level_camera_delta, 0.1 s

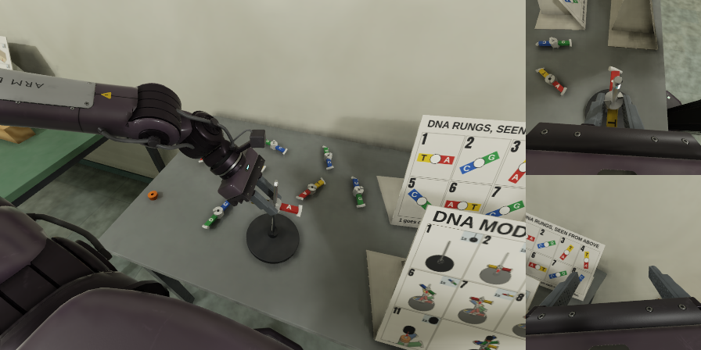R 799 163 37, 8 20 98, 90 -43 1, 110. L 21 380 270, 65 74 -17, -26 0 -97, 27. Base. Head 26 47. Camera 540, 0 73 68, 100 0 0

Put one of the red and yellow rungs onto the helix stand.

R500500500500500500500 L500506501500500500490 E500500
